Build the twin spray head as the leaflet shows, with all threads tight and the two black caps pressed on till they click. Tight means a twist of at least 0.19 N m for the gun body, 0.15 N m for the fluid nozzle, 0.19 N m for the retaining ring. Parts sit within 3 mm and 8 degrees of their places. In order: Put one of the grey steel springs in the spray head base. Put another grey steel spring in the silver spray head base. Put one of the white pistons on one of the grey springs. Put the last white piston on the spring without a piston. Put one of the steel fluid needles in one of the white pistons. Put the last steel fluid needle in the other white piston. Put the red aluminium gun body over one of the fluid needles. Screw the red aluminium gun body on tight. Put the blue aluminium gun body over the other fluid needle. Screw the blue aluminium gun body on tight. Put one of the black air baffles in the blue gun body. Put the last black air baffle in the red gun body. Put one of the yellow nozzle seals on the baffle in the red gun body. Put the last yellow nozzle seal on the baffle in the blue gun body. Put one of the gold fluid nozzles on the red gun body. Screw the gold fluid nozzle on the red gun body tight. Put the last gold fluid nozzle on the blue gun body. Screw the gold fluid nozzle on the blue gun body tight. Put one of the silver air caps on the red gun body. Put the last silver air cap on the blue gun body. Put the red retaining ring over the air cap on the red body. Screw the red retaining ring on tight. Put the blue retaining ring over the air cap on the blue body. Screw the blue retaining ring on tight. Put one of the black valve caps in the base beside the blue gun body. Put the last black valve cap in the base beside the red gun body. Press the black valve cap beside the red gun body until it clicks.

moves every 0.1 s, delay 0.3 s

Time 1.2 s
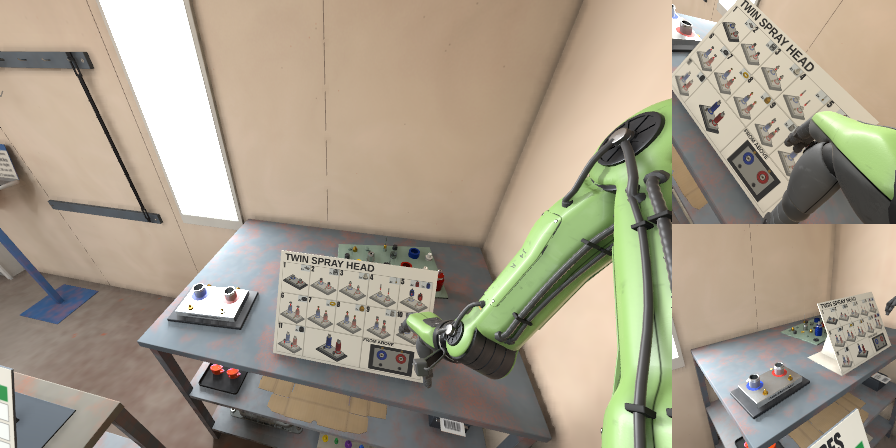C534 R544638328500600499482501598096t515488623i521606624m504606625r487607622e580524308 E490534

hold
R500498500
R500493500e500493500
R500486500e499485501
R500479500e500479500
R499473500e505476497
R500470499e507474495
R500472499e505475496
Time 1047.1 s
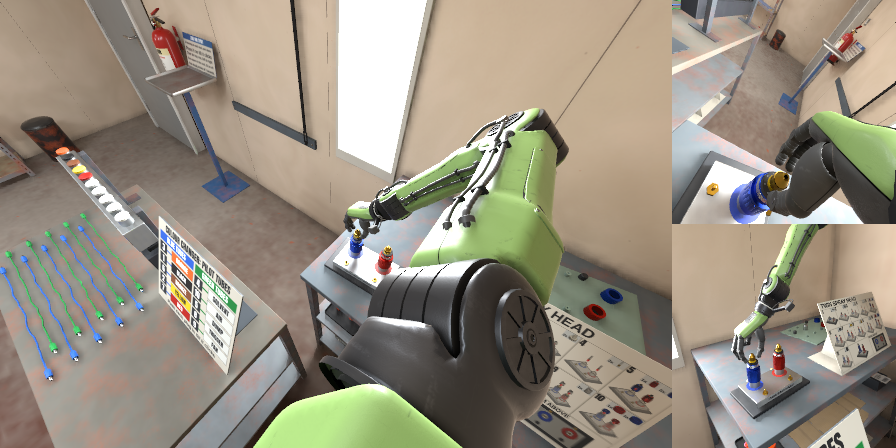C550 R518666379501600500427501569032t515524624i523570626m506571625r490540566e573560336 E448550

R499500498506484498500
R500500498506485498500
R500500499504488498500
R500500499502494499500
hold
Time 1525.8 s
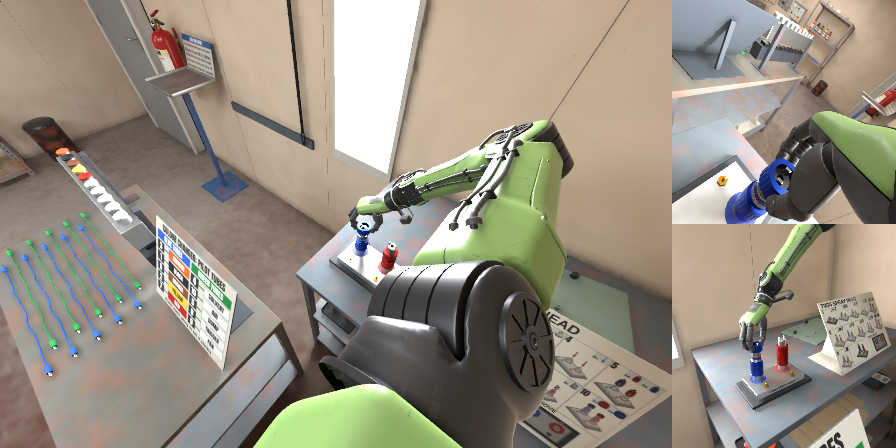C550 R523663382492600501406492534038t515519624i524572625m506573626r490543555e575563334 E448550

hold
R500501499501500500500
R500502499502500499500
R499503499503500498500
R499503500503500498500
hold
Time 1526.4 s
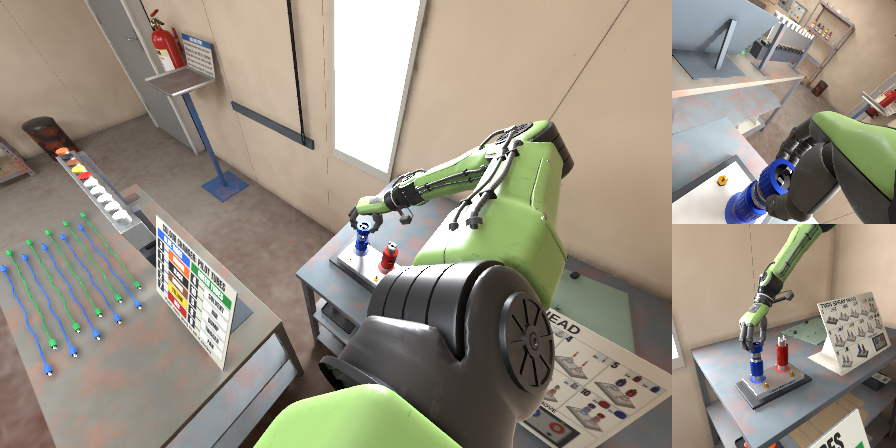C550 R523663382492600502406492534038t515519624i524572625m506573626r490543555e576563334 E448550

hold
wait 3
R500504500e500505500
R500510500e500510500
R500512500e500513500
R499508500e500509500
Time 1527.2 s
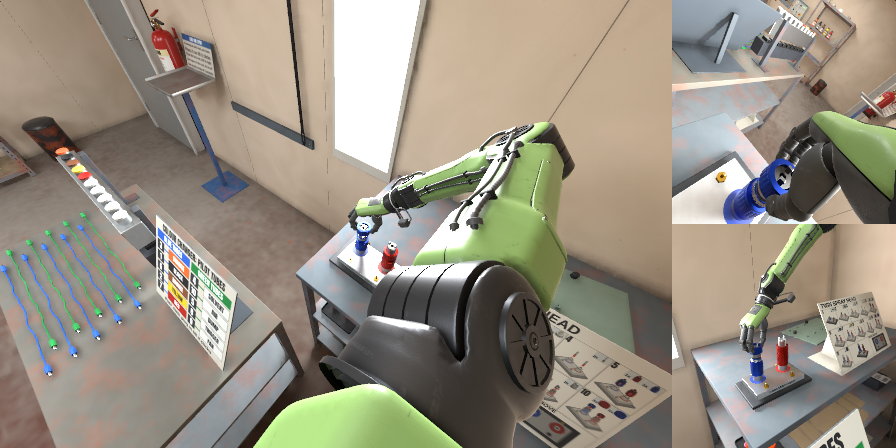C550 R523664382494600505406493534038t515519624i524572625m506573626r490543555e576563333 E448550

hold
hold
hold
hold
hold
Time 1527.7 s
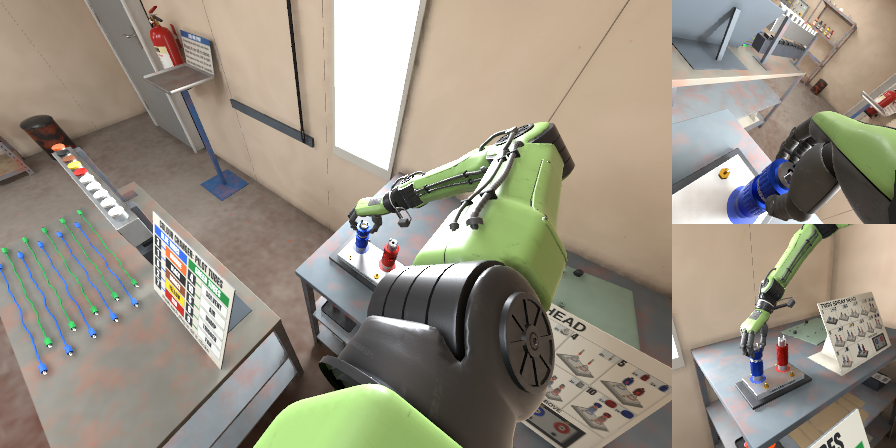C550 R523664382494600505406493534038t515519624i524572625m506573626r490543555e576563333 E448550

R500502500
R500506500e501507500
R500509500e500509500
R500506500
hold
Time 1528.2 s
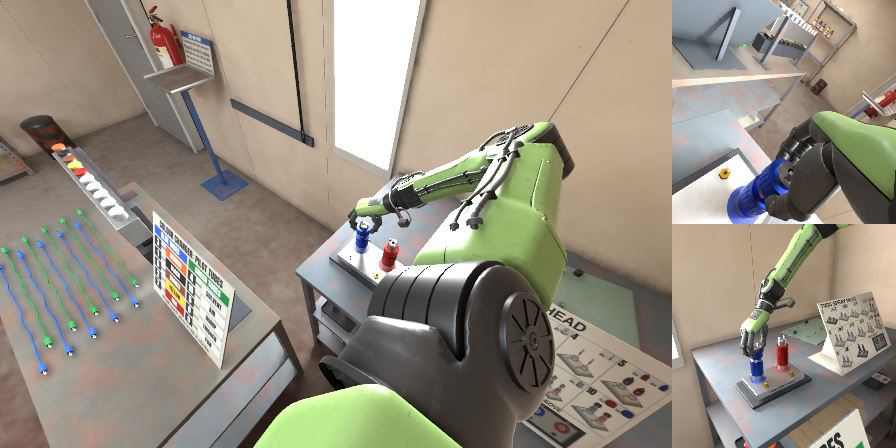C550 R523664382494600505406493534038t515519624i524572625m506573626r490543555e576563333 E448550

hold
hold
R500501500498504500500t502510499i499495500m500494499
R500501500496507500500
R500501500496509500500
R500501501496509500500
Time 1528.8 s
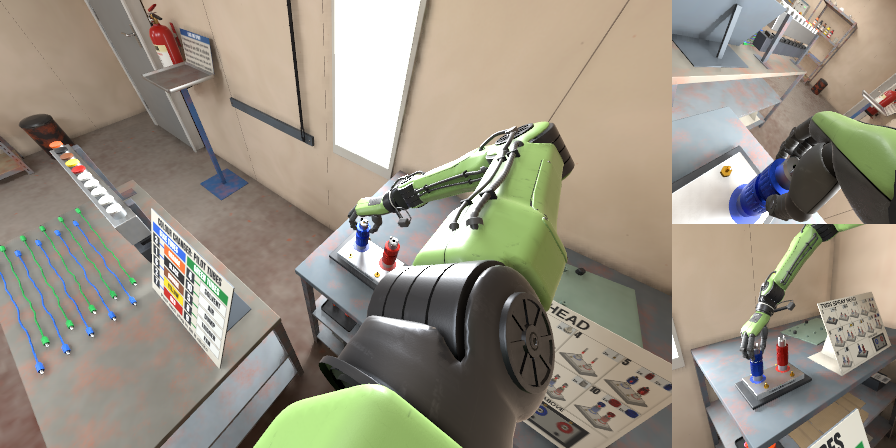C550 R523664382494600505406493534038t515519624i524572624m506574626r490543555e576563333 E448550

R500501500497506500500
Rt502508499i499497500m500496499
Rt500503500i500499500m500499500
Rt500499500i500501500m500501500
Rt500498500i500502500m500502500
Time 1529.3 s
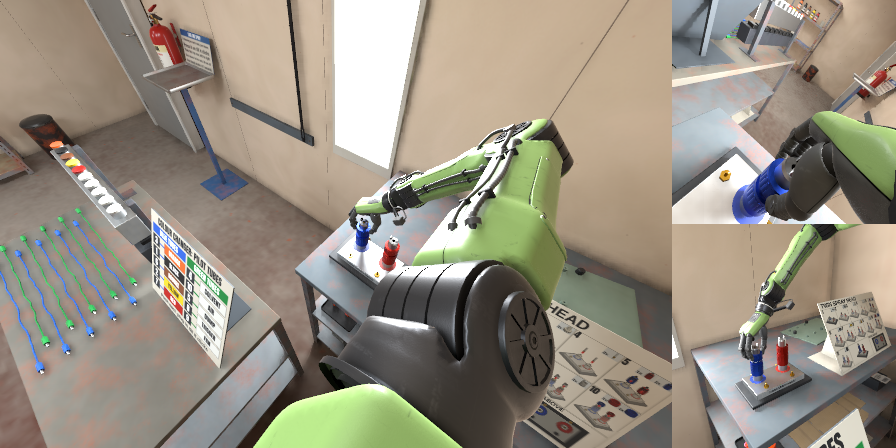C550 R523664382495600500411495546038t515519625i524572625m506573626r490543555e575562334 E448550

Rt500497500i500503500m500503500
Rt500496500i500504500m500504500
Rt500491500i500510500m500510500r500498504
Rr500499505
Rr500500506
Rt500499500r500499506
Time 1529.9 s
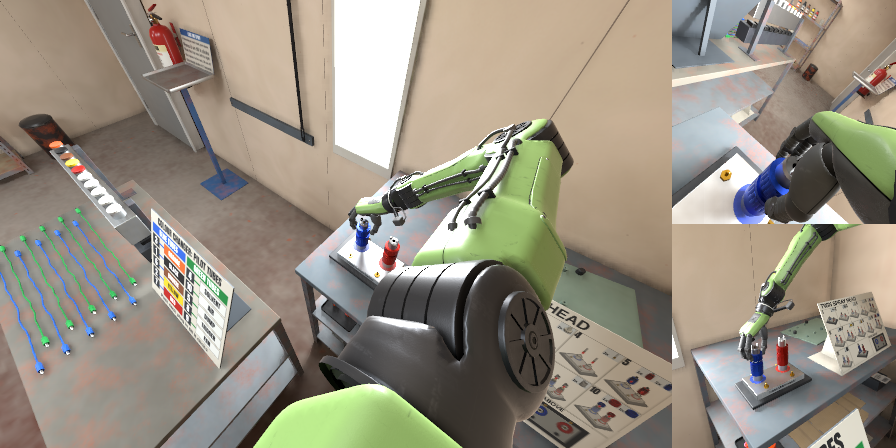C550 R523665382495600499411496546046t515516625i524576625m506577626r490543555e575562334 E448550

hold
Rr500498503
Rr500499502
R500500500
hold
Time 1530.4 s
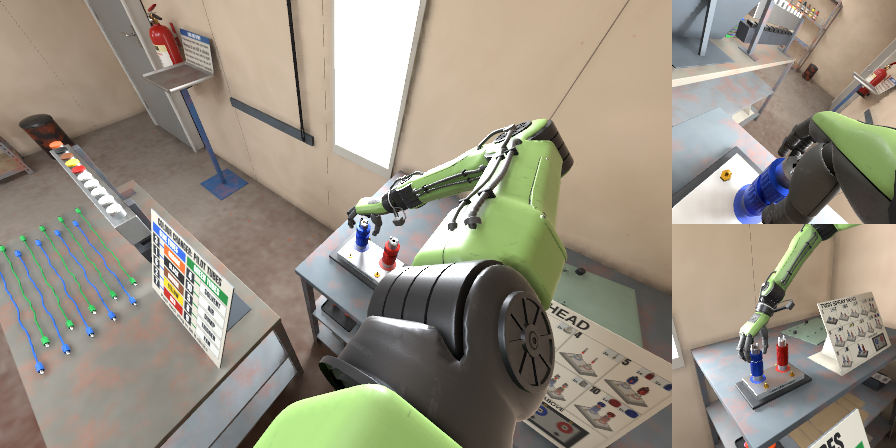C550 R523665382495600499411496546061t514509625i524584625m506585626r490541564e575562334 E448550

hold
hold
R500498500
R500495500
R500493500
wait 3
R499501499503496498500
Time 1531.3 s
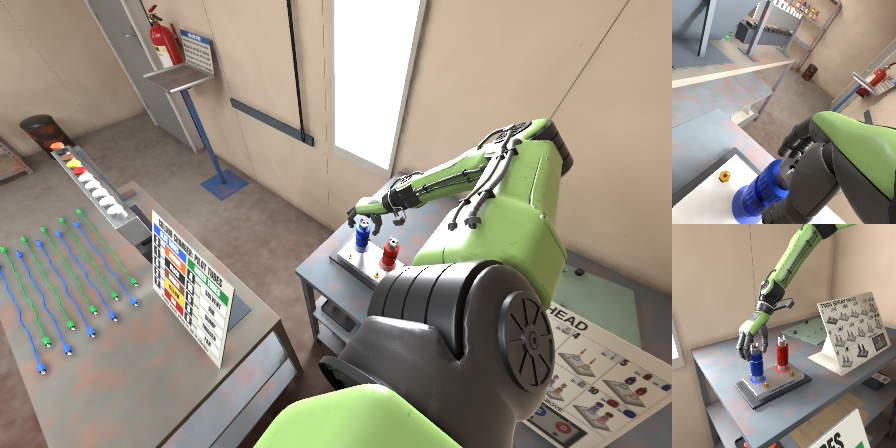C550 R523664382495600499411496546061t514509625i524584625m506585626r490540566e575562334 E448550

R498502498507492495500
R498503498509490493500
R498503498508491494500
R499502498505494496500
hold
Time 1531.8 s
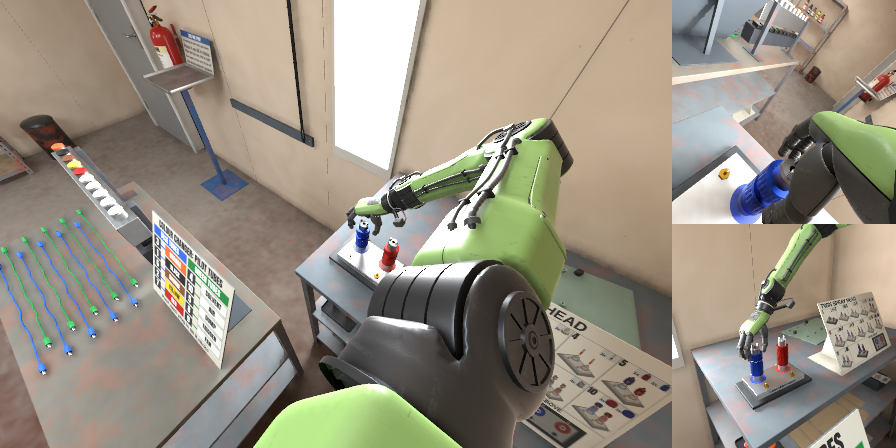C550 R523665382498600504409496541061t514509625i524584625m506585626r490540566e575562334 E448550

hold
hold
Rt501504500i499495500m500495500
hold
Rt500504500i500495500m500494500
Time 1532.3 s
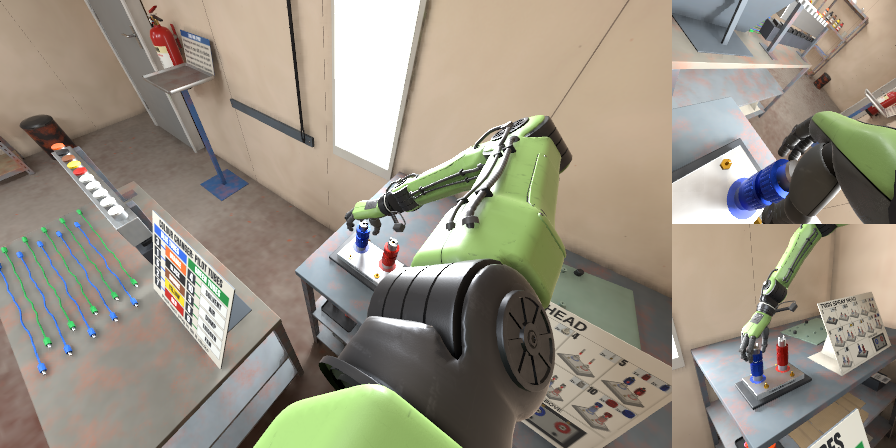C550 R523666382503599512405499533061t514509625i524584625m506585626r490540566e574561335 E448550

Rt500504500i500495500m500494500
Ri500495500m500494500
Rt500504500i500495500m500494500
Rt500504500i500495500m500494500
Rt500504500i500495500m500499500
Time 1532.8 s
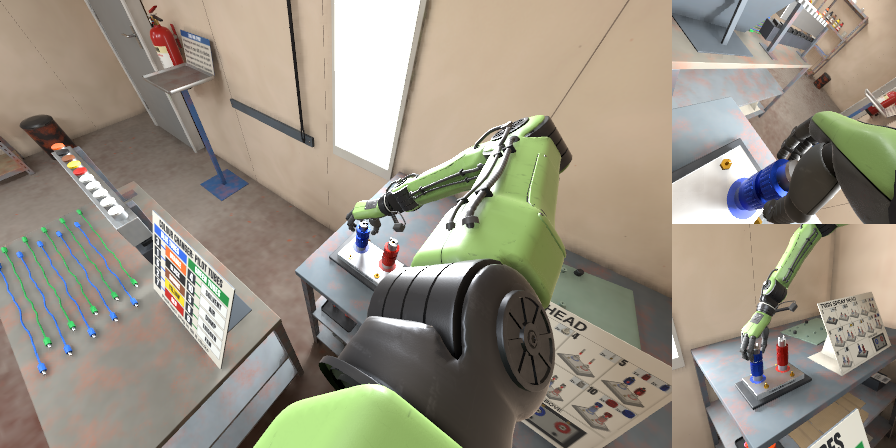C550 R523666382503599512405499533050t515513625i524578625m506578626r490540566e574561335 E448550

Rt500505500i500498500m500499499
Rt500503500m500497499
Rt500507498i500497499m500494498r500501499
Rt500508498i499495499m500493498r500500497
hold
Rr500500497
R500499500499504501500r500500497
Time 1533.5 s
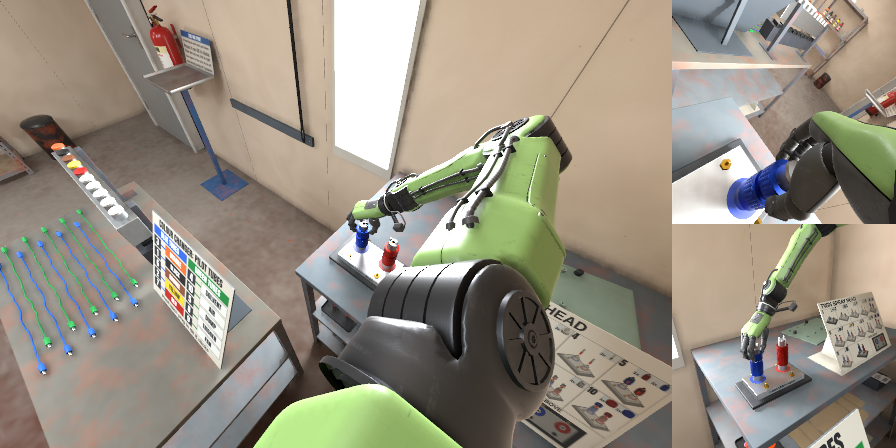C550 R523666382503599512405499533040t515518625i524573626m506574626r490540566e574561335 E448550

R500500500496510502500r500500497
R500500501495514502500
R500501501494515502500t501508499r500501497
R500501501495516502500t502509499i500495499
R501501501495516502500r500501498
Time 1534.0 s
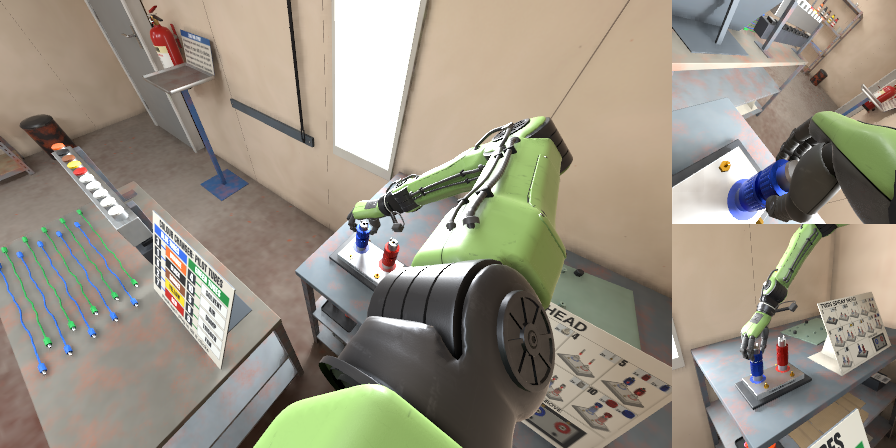C550 R523666382502600509408499539039t515519624i523572625m506573625r490540561e575562334 E448550

R501502501496516502500t502511499m500494499r500501498
R500502500497516501500
R500502500499517499500i499495499r500501499
R500502499501516498500r500501499
R500502499502516498500t502511498m499493499
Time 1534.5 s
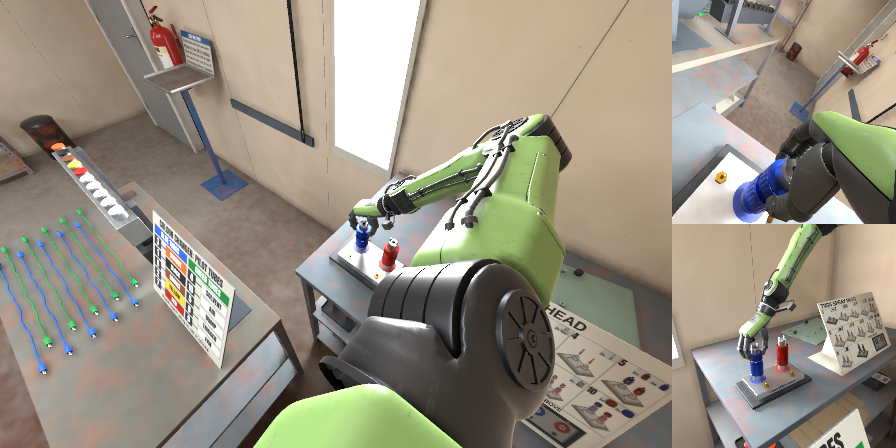C550 R523666382500600500422500563038t515518624i524571625m507573625r490542557e574561335 E448550

R501501499501516499500
R501500499500516501500
R502500500499516502500
R502499500499516501500
R501499499499516499500
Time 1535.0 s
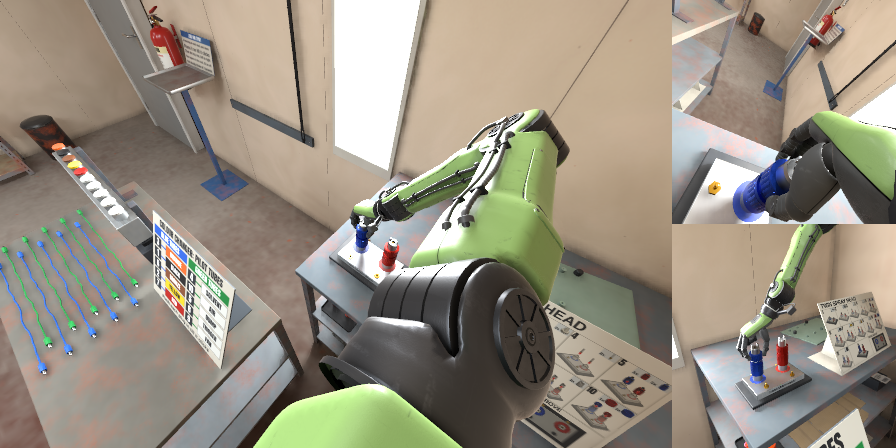C550 R523667382502600501443500582038t515519624i524571625m506573625r490543556e573560337 E448550

R500500499499516500500
R500501499500516502500
R501500499500516504500
R502500499499516507500
R501500499499513507500
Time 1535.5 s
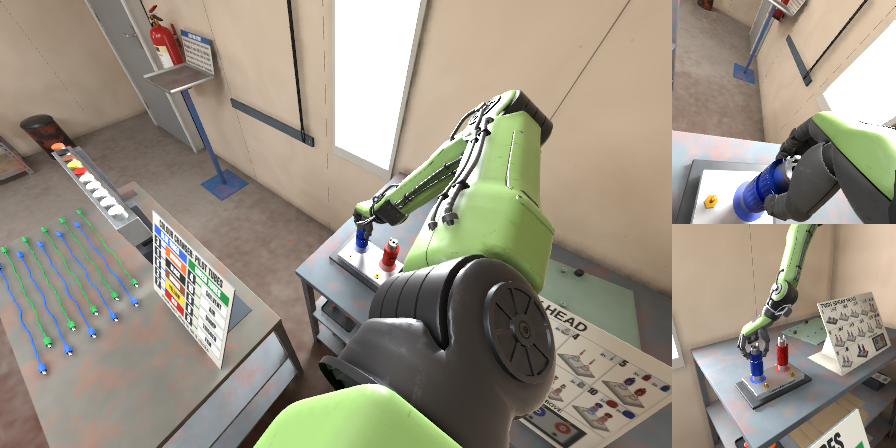C550 R524666382500600499469501595038t516519624i524572625m506573626r490543556e565555341 E448550

hold
Rt500505499i500497499m500497499
Rt501500500i500501500m500500501
R500500499t500498500i500502500m500501500
Rt500497500i500503500m500502500
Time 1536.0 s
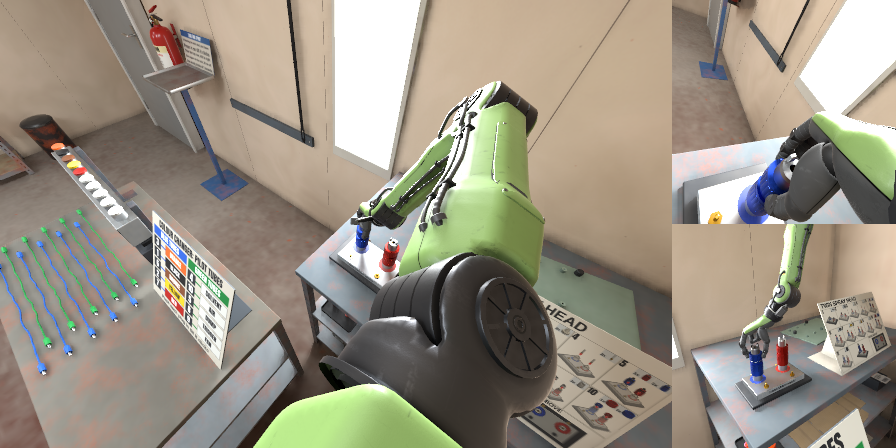C550 R523666382491600499491500600038t516519624i524572625m506573626r490543556e561553343 E448550

Rt500496500i500503500m500503499
Rt500493500i500508500m500509499r500499502
Rt499493500i500509500m500510499r500499505
Rm500507500r500499506
Rr500499506
Rr500499505
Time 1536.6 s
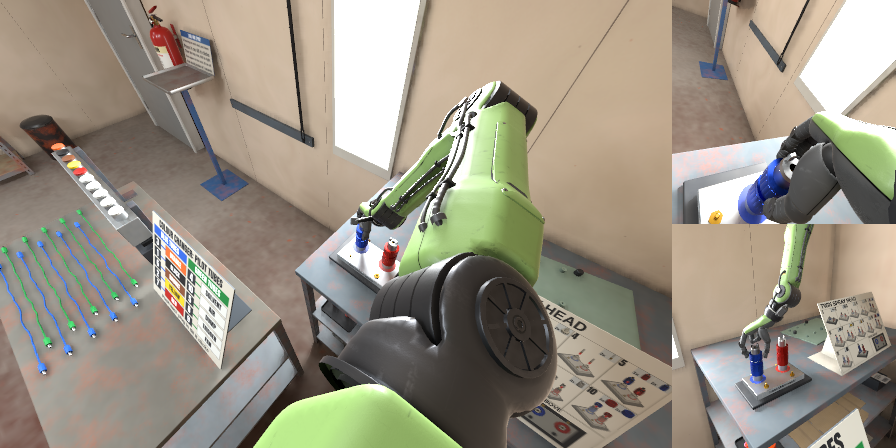C550 R523666382491600499491500600049t516514624i524578625m506579626r490543556e561553343 E448550

R499500500500497498500r500499504
R499500500501491494500
R498500500501486493500m500499500
R498500500500484494500
R500500499500484497500
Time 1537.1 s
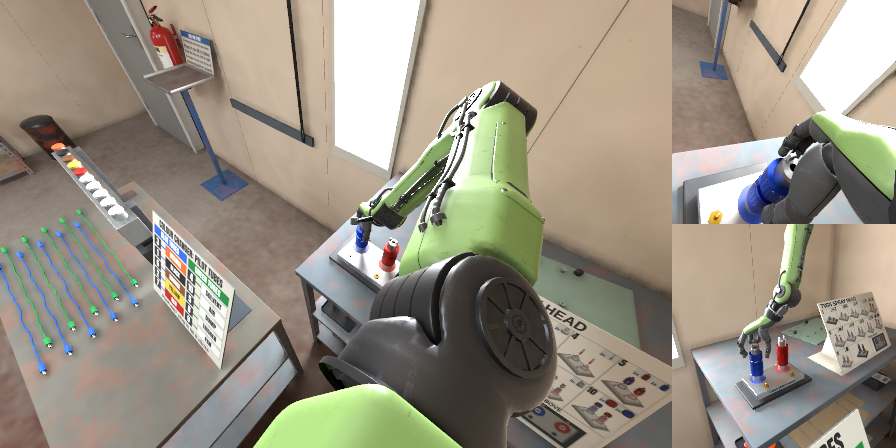C550 R523666382492600499490500599061t515509624i524584625m506586626r490541565e560553343 E448550

R501500499500484500500
R501501499501484501500
R500501500502484499500
R499502500501484498500
R498502500500484499500
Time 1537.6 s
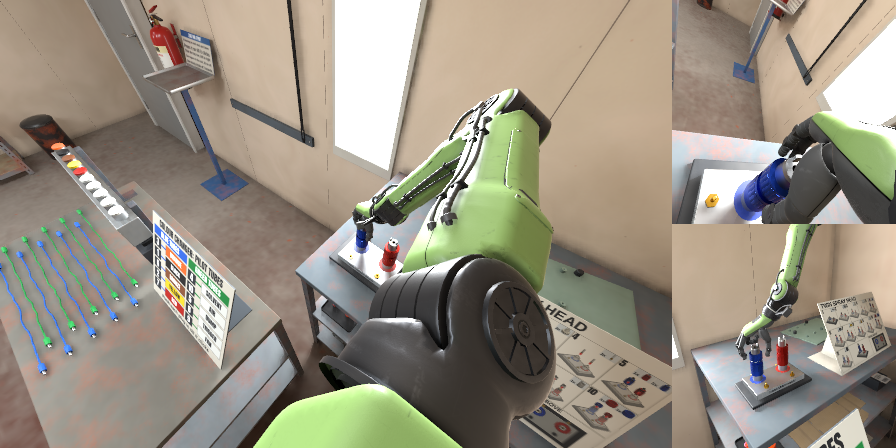C550 R523666382500600499464501593061t515509624i524584625m506585626r490540566e567556340 E448550

R499501500499484500500
R500500500498484502500
R501499500498484502500
R501498500500485501500
R500498500502485500500
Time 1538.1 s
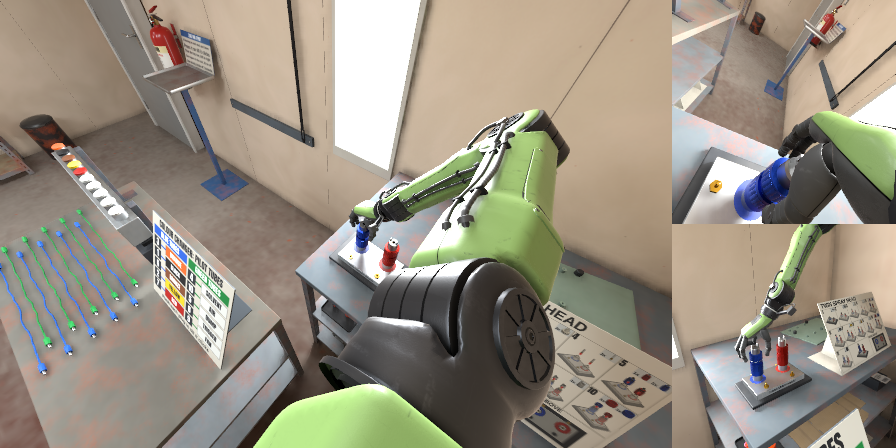C550 R523667382502600500438501579061t515509624i524584625m506585626r490540566e573560336 E448550

R499498499504484499500
R499499498505484498500
R500499498505484498500
R500499499505484498500
R500499499506484498500
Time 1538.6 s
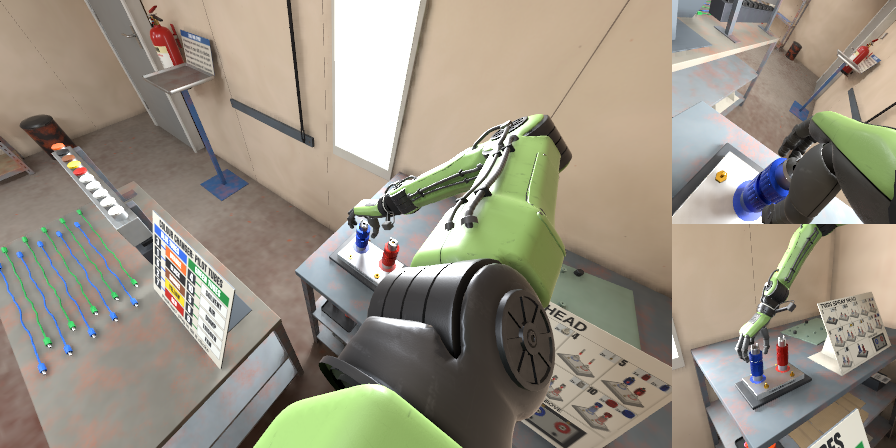C550 R523666382501600501419500558061t515509624i524584625m506585626r490540566e574561335 E448550

R499499499505488498500
R500499499
hold
R500500499500500500500
hold
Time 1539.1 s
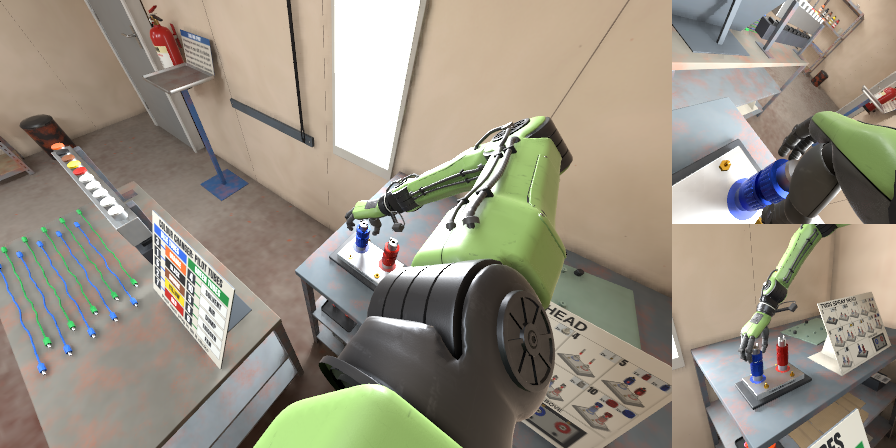C550 R523666382503599511406499534061t515509624i524584625m506585626r490540566e575562335 E448550

R500500500
Rt500506500i500495500m500495500
hold
Ri500495500m500495500
Rt500504500i500495500m500495500
Rt500504500i500495500m500494500
